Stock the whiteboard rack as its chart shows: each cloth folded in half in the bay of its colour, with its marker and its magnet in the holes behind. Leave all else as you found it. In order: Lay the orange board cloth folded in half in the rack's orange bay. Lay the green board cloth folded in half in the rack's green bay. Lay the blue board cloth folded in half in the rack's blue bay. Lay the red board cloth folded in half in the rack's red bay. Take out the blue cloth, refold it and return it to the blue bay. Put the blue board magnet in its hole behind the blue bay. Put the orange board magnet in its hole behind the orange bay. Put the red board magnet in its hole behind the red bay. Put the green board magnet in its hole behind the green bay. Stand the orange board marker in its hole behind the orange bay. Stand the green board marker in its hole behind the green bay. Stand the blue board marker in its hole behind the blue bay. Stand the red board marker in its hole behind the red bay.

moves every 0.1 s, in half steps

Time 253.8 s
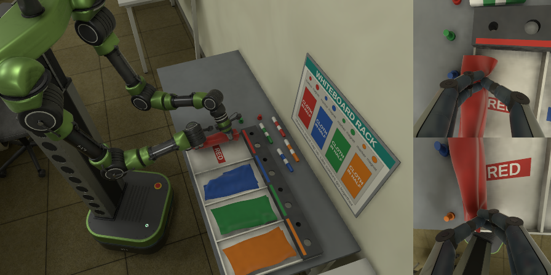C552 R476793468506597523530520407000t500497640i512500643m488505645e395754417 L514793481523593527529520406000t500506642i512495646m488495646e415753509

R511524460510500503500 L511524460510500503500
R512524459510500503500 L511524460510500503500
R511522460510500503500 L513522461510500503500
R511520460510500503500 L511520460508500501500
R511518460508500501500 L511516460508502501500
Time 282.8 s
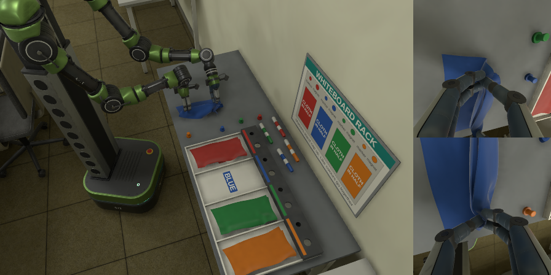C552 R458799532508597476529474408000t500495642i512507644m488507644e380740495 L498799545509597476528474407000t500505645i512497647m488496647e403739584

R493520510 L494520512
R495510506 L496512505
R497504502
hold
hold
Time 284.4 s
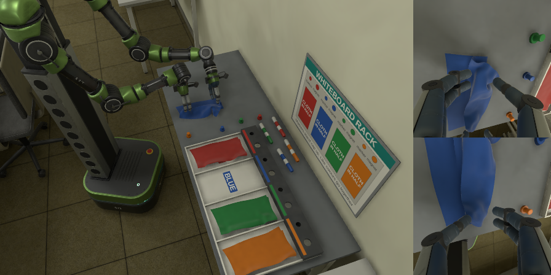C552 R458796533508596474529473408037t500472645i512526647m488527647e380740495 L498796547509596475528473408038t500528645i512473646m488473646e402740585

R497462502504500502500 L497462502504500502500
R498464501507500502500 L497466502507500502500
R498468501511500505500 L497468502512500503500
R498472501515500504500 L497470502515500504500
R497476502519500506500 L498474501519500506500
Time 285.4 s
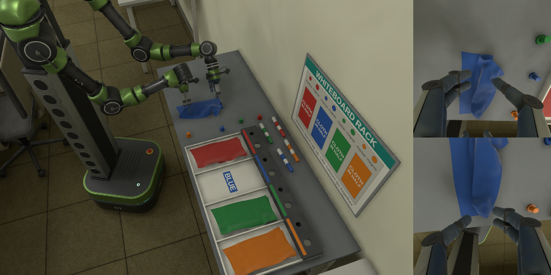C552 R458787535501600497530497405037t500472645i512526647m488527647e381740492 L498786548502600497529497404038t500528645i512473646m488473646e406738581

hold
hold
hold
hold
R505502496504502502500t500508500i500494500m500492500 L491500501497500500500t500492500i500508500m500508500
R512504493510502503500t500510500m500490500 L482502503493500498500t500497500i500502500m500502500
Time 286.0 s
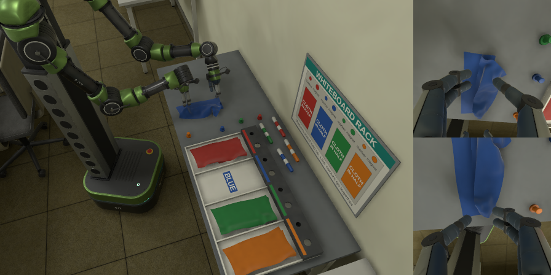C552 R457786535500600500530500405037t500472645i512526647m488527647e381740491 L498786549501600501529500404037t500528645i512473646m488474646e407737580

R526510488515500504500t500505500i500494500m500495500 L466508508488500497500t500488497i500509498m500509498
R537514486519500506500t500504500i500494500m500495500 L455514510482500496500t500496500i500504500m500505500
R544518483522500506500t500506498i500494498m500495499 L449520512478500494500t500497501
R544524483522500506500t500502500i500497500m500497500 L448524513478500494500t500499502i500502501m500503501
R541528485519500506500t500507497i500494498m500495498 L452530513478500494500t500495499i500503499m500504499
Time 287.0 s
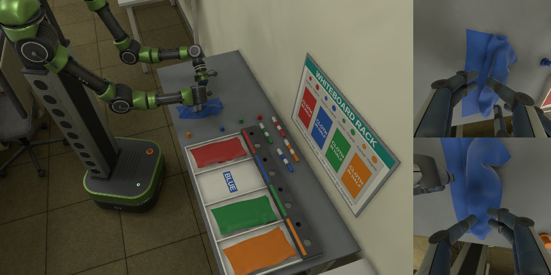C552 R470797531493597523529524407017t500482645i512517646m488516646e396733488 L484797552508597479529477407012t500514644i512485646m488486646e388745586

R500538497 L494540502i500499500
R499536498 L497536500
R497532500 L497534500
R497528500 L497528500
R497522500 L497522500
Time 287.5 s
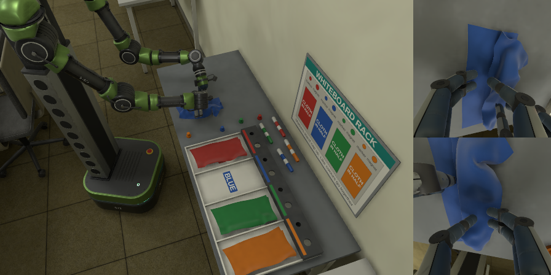C552 R471805531492597524529525407017t500482646i512517647m488517646e398732488 L483805552508597478529477407017t500517645i512484647m488483646e388745586

R499516498 L497514500
L500508500499500498500
hold
hold
L499502498
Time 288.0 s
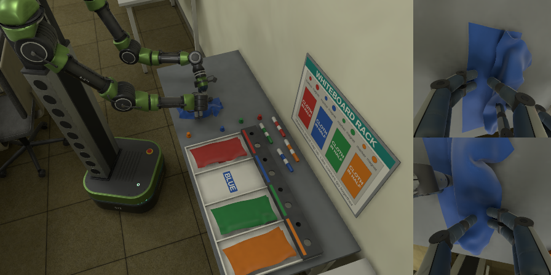C552 R471807531492597524529525407016t500482646i512516646m488516646e399731488 L483807553508597478529476407016t500517645i512484646m488484646e388745587

hold
Ri500501501m500501501 Li500499501m500499501
R498500501
Ri500502501m500502501
R500502500 L498502501i500499501
R500502497 L498502504
R502502493 L496502508
R503502488 L495502514i500498501
R504502482i500503501m500503501 L494502519i500497501
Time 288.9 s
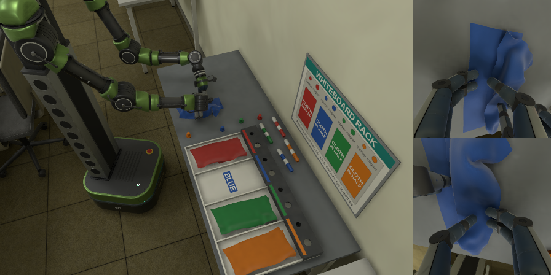C552 R471807530492597524528525407015t500482646i512514646m488514646e400731488 L483807554508597478529476407015t500517645i512486646m488485646e388745587

R505500479i500504502m500504502 L492502523i500496501m500497501
R505500476i500505502m500505502 L489502525i500495501m500496501
R504500475i500506502m500506502 L489502525
R504500475 L489502525i500494501m500495501
R502500476i500506502m500506502 L490500527m500494502
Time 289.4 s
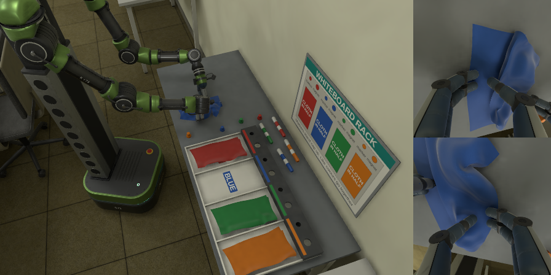C552 R473807526493597524529525408015t500482646i512515646m488515646e401730486 L481807558508597477528476407015t500517645i512485646m488486646e386745588

R502502476m500506502 L490500527i500494502
R502502476i500506501 L490500527i500494502m500494502
R504502475m500506501 L490502527m500494502
R504504475i500507501m500507501 L490502527
R505504476 L489502525
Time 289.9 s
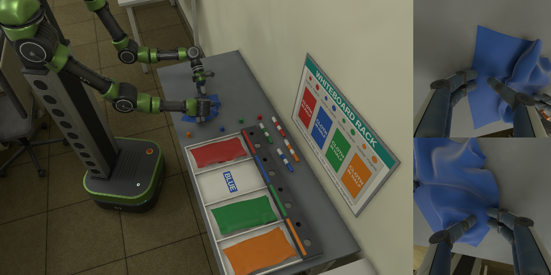C552 R474807521493597524529525408016t500482646i512516646m488516646e402729484 L480807564509597477529476407016t500517645i512484646m488484646e384746589

R504502478m500507502 L489502523i500495502m500494502
R501502482i500507502 L490502520
R501502484 L492502516
R502502489m500507503 Lm500494501
Ri500507503m500508503 L495504506
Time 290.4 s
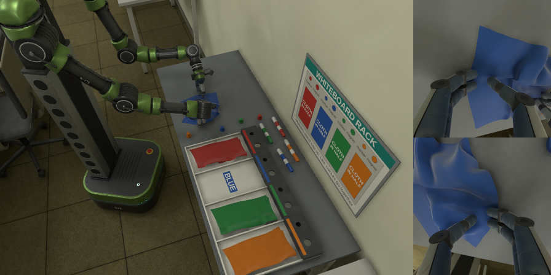C552 R475807518492597524529525408016t500482646i512516646m488516646e403729483 L479807567509597477529476407017t500517645i512483647m488484647e383746590

Lm500493501
hold
R498504497 Lm500494502
hold
R498502497m500508502 L497502500i500494502
R496492501i500508502m500509502 L497498500
R494478505 L498492501
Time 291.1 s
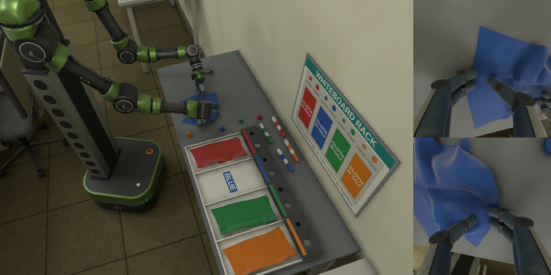C552 R475807518492597524528525407018t500482646i512517647m488518647e403729483 L478807567508597477529476407017t500517645i512484647m488483647e383746590

R488462511m500507502 L501484502i500494501
R481448519i500500501m500501500 L506478501m500496501
R472448530i500495499m500495499 L509474499i500500499m500501500
R465456540i500494498m500493498 L512476499i500504499m500504499
R458466551 L519480499i500505499m500505499
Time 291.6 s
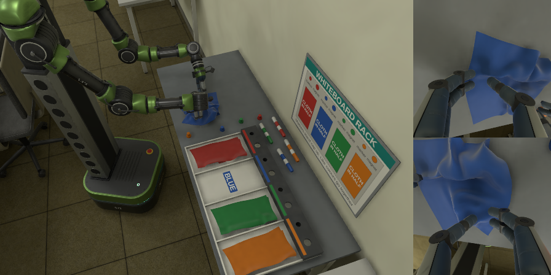C552 R471797524493597524529525407019t500482646i512518647m488519647e396734485 L480803568508597478529476407020t500517645i512481647m488481648e384746590

R455474557 L524484500
R452480563 L528486497m500502499
R448484565i500499500 L528488497
R447490566 L528492497500502500500
R448496565 L529498496
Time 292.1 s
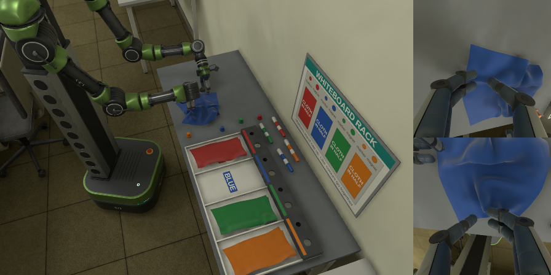C552 R462794536493597523529524407017t500482646i512517647m488517647e387738488 L486801567508597478528476407017t500517645i512483647m488484646e390744590

R448506565500498500500 L530504498
R449514566 L530508498
R450520564 L526510498
R454524559 L523512498
R461526548 L517514500
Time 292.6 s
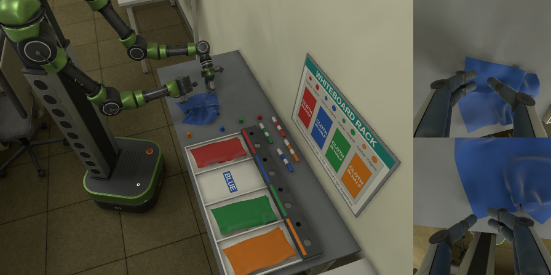C552 R452797549492597523529524408017t500482646i512517647m488517647e380741491 L492802567508597477528476407017t500517645i512483647m488484646e397742590

R468528538 L514514499
R476532528 L509516499
R481538521 L506516498
R486536515 L503516498
R487534509 L502512499
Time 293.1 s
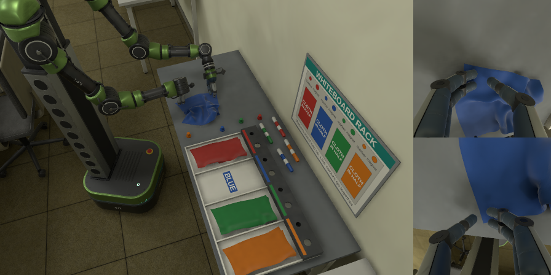C552 R447805556492597523529524408017t500482646i512517647m488517647e378741493 L494806567508597478528476407017t500517645i512483647m488484646e400741590

R490524507 L499508498
R492518503 L499506498
hold
hold
hold
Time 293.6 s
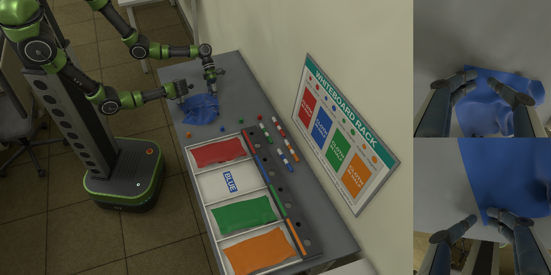C552 R446807556493597523529524408017t500482646i512517646m488517646e378741493 L494807567508597478528476407017t500517645i512484646m488484646e401740590

R494506512 L497504510
R489504525 L494504522
R484504539 L491506536i500499501m500499501
R479504545m500499501 L489504545i500497501
R475506550 L485504551i500495502m500496502
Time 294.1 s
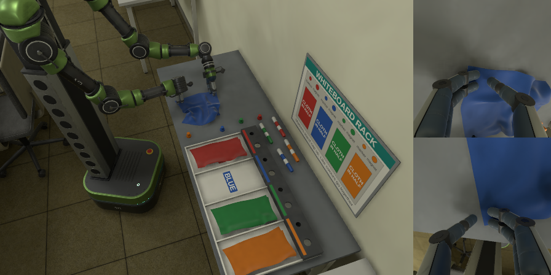C552 R444807562493597523529524407018t500482646i512518646m488517647e378741495 L494807572508597478528476407013t500517645i512488645m488487645e400741592

R476506552i500498501 L483502555i500494502m500494502
R477508554 L483502555501500502500i500493502m500493502
R477508554i500497500m500498500 L484500553i500492502m500492502
R477508554 L486502552i500492503m500492503
R478506551i500496500 L486502549i500492503m500492503
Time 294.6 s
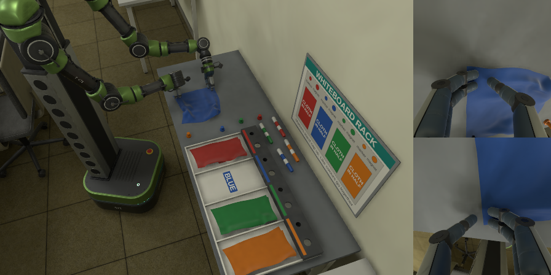C552 R441807572493597523529524407018t500482646i512518647m488517647e378740499 L491807583508597478528476407015t500517645i512485646m488485646e399741595

R478506548i500496500 L487502547
R480506544i500496500 L489502543i500492502m500492502
R484506539i500496500 L490502537i500492502m500492502
R486506532 L491502531i500492502
R490506524 L492502523i500492502m500492502
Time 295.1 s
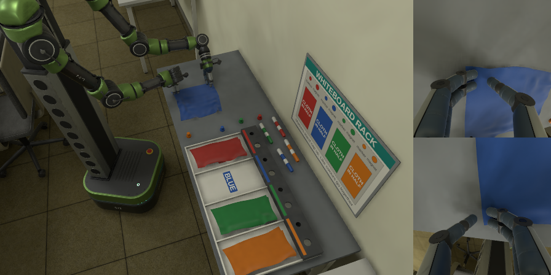C552 R438807580493597523529524407016t500482646i512515647m488517647e378739502 L489807590508597478528476407017t500517645i512484647m488484647e398741597

R492506516m500498500 L495502516
R493506510
Ri500499500
hold
Ri500500499m500499500
Lm500494502
hold
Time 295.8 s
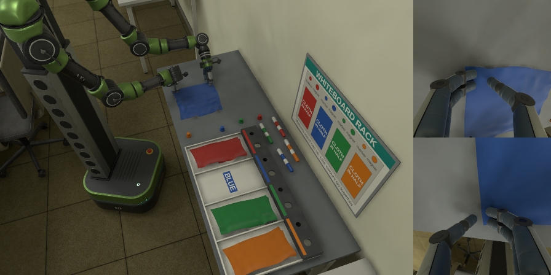C552 R438807581493597523529524408016t500482646i512515646m488516646e378739503 L489807591508597478528477407018t500517645i512483647m488483647e398741598

R496498501t500492500i500509500m500508500 L497498502t500509500i500484501m500485501
R497486500t500484500i500520500m500519500 L498486501t500517500i500473500m500474500
R500474493499500498500t500482500i500526500m500525499 L498476494501500502500t500518500i500470499m500470499
R506466478496502498500i500524499m500524499 L496468481504500502500i500474498m500474498
R511464465493502498500i500508500m500509500 L496464468508500501500t500505500i500491499m500490499
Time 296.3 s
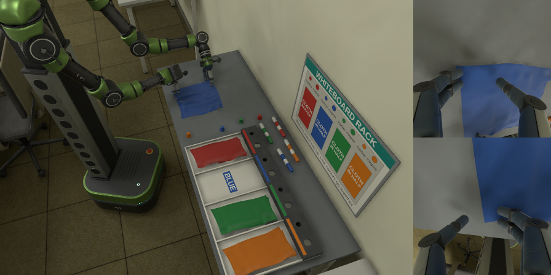C552 R438804581493597522530523407055t500465646i512538646m488538646e377740502 L489804591507597478528477407063t500535646i512455646m488456646e397741597

R515468457490502497500t500498500i500498501m500499501 L497464458511502502500i500507500m500506500
R517474453488500497500i500494501m500494501 L497470455512502503500i500512501m500512501
R517478453488500497500 L496476454512502503500i500510501
R517484453486502495500 L494484455512502503500i500506500m500506500
R517488453486502495500 L495490452512500503500
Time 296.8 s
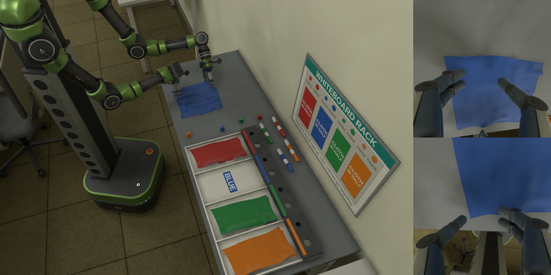C552 R442799571495599515529515406055t500464646i512536647m488536647e377741500 L489798582505599487527486405056t500536646i512463647m488463647e396742593

R520496449486502495500 L497498448514502505500
R522502445485502496500 L499506444515502504500
R520510443485502496500 L500512443516502505500
R520514446485502496500 L497518445515502504500
R517518453486500495500 L497520452512502503500
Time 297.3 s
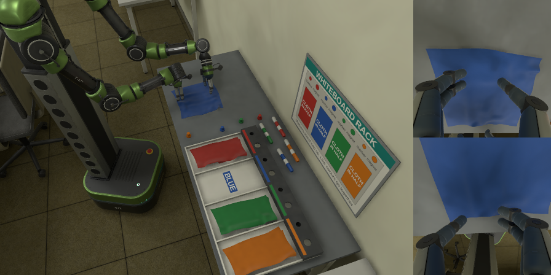C552 R446799561498600506528506404055t500464646i512536647m488536647e377741498 L489799573501600496527496404055t500536646i512465646m488464646e397742589

R513520461488500497500 L497522465510500503500
R510524470 L498522477506500501500
R506526481 L498524484
R502522489 L499522491502500499500
R499514496499500498500
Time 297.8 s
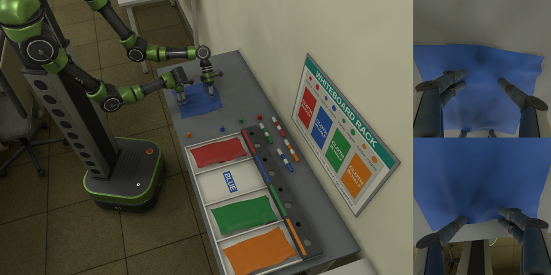C552 R449805554500600499528499404055t500464646i512536647m488536647e378741497 L489805567500600502526502404055t500536646i512465646m488464646e398742586

hold
hold
hold
R498506501 L499506498
R500514503 L499514496
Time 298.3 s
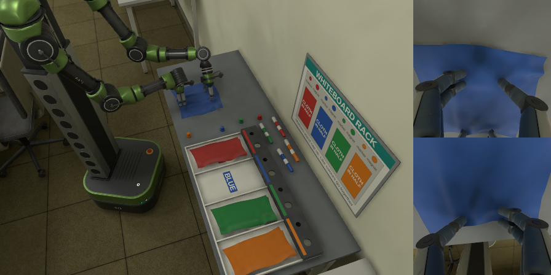C552 R449806554501600499528499404055t500464646i512536647m488536647e378741497 L489806566500600502526502404055t500536646i512465646m488464646e398742586

R501516504 L499516496499500498500
R501512502 L499512496
R500506500 Lt500501500
hold
Lt500502500
R500504500500500500500 Lt500503500
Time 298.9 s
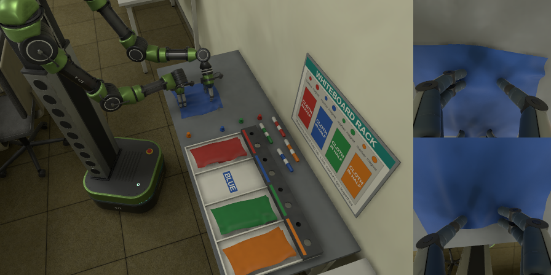C552 R449808555500600499528499404054t500464645i512536647m488536647e379740497 L489808566501600501526501404054t500535645i512465646m488464646e398741586

hold
Rt500498500 Lt500503501
R499500498 L497500500
R500494500i500499500 L497492500
R503490500500498500500 L498488504501496502500t500504501
R504488502500494500500 L500486510500492500500
R505488504500492500500t500501500 L501488514502490499500t500500499
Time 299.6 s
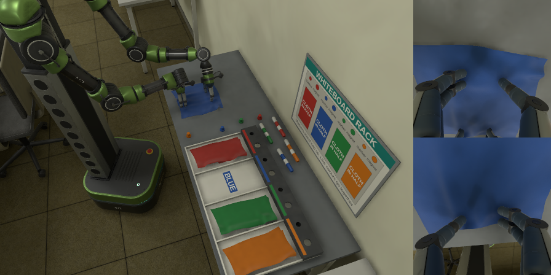C552 R450807555500600499529499404055t500463645i512535647m488536647e379740498 L489807567500600502528501404057t500538646i512465646m488464646e398742586

R504494505t500501500 L502494516t500498499
R504500505 L502500513
R502508503 L503508508t500499500
R501512502 L502512503500500500500
R499514498 L500512500
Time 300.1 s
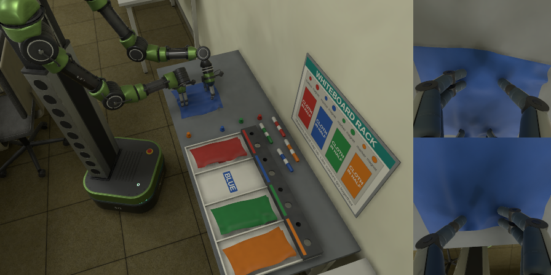C552 R451807556500600499532499405055t500463645i512535647m488535647e381739499 L490807569501600502531502405055t500537645i512465646m488464646e398742587

R499510498 L499508498
L497506500
hold
hold
Rt500504500i500496500m500496500 Lt500496500i500504500m500504500
Rt500505500i500495500m500495500 L497506500i500505500m500505500
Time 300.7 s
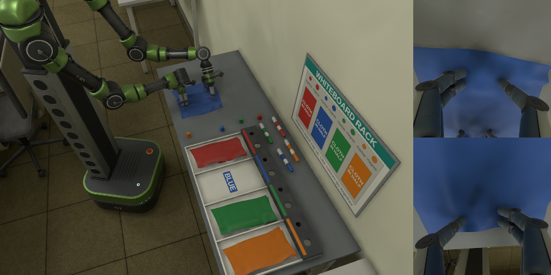C552 R451808556500600499532499405054t500464645i512535647m488536646e382739499 L490808569501600501531501405054t500536645i512465646m488465646e398741587

Lt500495500
Rt500500501i500495500 Lt500500501i500505500m500505500
Rt500499500i500495500m500495500 Li500505500m500505500
Ri500495500 Li500505500m500505500
Ri500495500m500495500 Lm500505500
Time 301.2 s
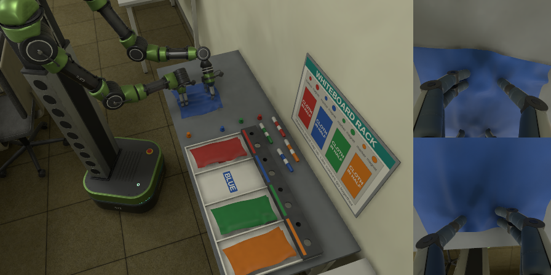C552 R451808556500600500532500405051t500464645i512531647m488534647e382739499 L490808569501600501531501405049t500536646i512471646m488469647e398741587

Lt500494499i500503499m500504499
Rm500495500 Lt500482496i500511497m500512497
Rm500495500 Lt500471491i500519494m500520494
Ri500489500m500488500 Lt500470490i500520494m500521494
Ri500487500 Lt500478492i500517495m500518495
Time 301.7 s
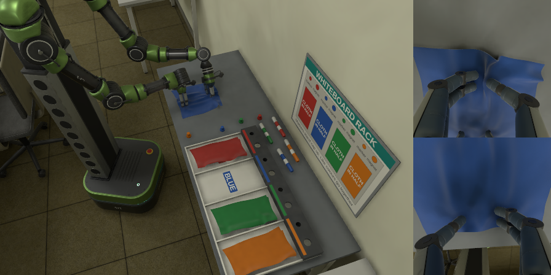C552 R451808556500600499532499405051t500463645i512530647m488533647e382739499 L490808569501600502531501405014t500516641i512485643m488484643e398741587

R497508502500500500500t500510499i500492498m500492499 Lt500487496i500513497m500513497
Rt500523494i500483494m500484495 Li500510498m500510498
Rt500532489i500474490m500479492 Lt500494499i500509498m500507498
Rt500528490i500479492m500480493 Lt500496500i500507499m500505499
Rt500517494i500485495m500484495 Lt500501502i500503500m500501501
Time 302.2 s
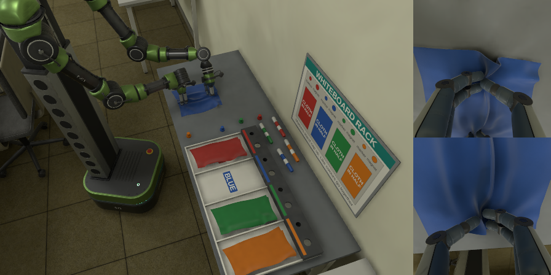C552 R451809556500600499532499405000t500492637i512507640m488510641e382739499 L490808569501600502531502405000t500505639i512494643m488494642e398741587

Rt500509498i500490498m500489497 Lt500504504i500500501m500499502
Rt500509498i500489498m500491498 Lt500505504i500499501m500498502
Rt500508498i500490498m500492498 Lt500506504i500499502
Rt500506499i500492498m500494499 Li500498502m500498502
Rt500503500i500495499m500497500 L497502500t500504502
Rt500499502i500498501m500500501
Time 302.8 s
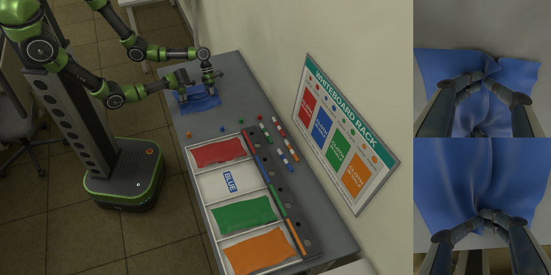C552 R451809556500600499532499405000t500491641i512505643m488506643e382739499 L490808569501600502531502405000t500510643i512494645m488492645e398741587

Rt500497503i500500502m500502502
R499500498t500497502 L497504500501500502500t500504502
Rt500497502i500501501m500502502
Rt500497502i500502501m500502502 Lm500497502
Rt500499501i500501501m500501501 Lt500502501i500499501m500499501
Rt500507497i500494498m500495498 Lt500494497i500506498m500505498
Rt500516492i500486494m500488495 Lt500485492i500513494m500513494
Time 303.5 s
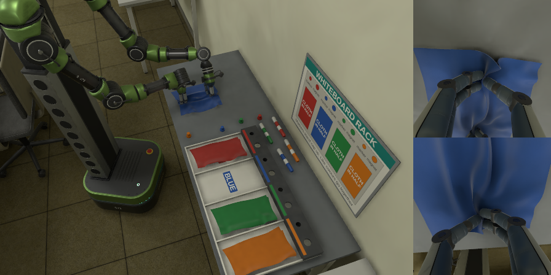C552 R451808556500600499532499405000t500490643i512504644m488506644e382739499 L490808569500600502531502405000t500510643i512494645m488493645e399741587

Rt500520488i500483491m500484492 Lt500478488i500518491m500518491
Rt500519489
hold
Ri500484492
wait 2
R497496500 L496496501
R497490500 L496490501502500499500
